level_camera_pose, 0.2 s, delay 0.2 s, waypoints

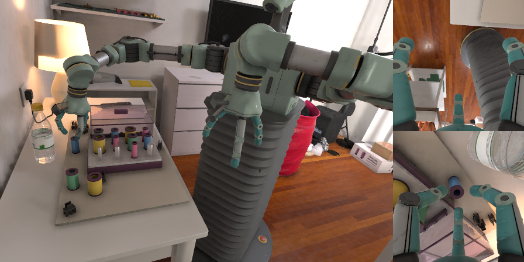R -393 455 778, -15 99 0, -68 -11 73, 42, tips 0 -29 147, 26 15 147, -25 14 146. L 135 285 523, 0 100 0, -82 0 57, 142, tips 0 82 147, 71 -41 147, -71 -41 147. Base. Camera 553, 6 45 89, 99 -14 0
R402614444485599500432489573042t500500500i500500500m500500500 L534571381500600500418500557142t500500500i500500500m500500500 B500500500

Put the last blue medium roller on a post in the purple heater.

R402621444484599501432488573042m500499500
